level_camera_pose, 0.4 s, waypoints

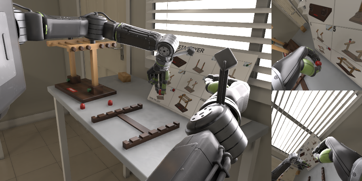R 169 147 489, -23 1 97, 97 1 23, 0, tips 15 46 123, 23 51 126, 5 49 124, -10 43 56, -22 42 51. L 109 309 890, 4 100 -6, 25 -7 -97, 13, tips 15 -34 123, 24 -62 125, 6 -61 125, -9 -40 59, -21 -40 54. Base. Camera 401, 0 33 95, 100 0 0
R542537372477501597597501523000t500500500i500500500m500500500r500500500l500500500 L527577472504600494525493403013t500500500i500500500m500500500r500500500l500500500 B500500500

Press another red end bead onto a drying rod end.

R542537373477501597597501523000t502515493i498490496m501493496 L527552473520593470517466408000t502485494i499509497m500508497r500499499l500499498
